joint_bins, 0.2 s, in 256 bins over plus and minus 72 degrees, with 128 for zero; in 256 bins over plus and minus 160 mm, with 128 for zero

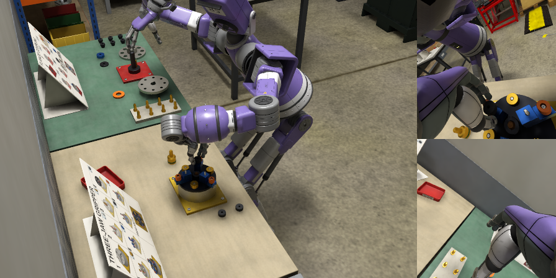R joints 132 47 -51 125 -94 115 -110, 422 -156 332, 0 0 -100, 100 0 0, 96, tips 15 -12 123, 21 106 124, 4 106 125, -13 107 122. L joints 139 62 -111 87 129 -106 -123, 425 324 126, 0 -1 -100, 86 51 0, 32, tips 15 -23 124, 24 -70 125, 7 -70 125, -10 -40 66. Torso joints 357. Base. Camera 888 1447 1211, -32 -70 -64, -90 43 -2

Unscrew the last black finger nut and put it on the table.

128 128 128 128 128 128 128 255 128 128 128 128 128 128 128 128 128 128 128 128 129 121 126 133 115 117 97 84 128 128 128 128 128 128 128 128 128 128 128 128 127 128 128 128
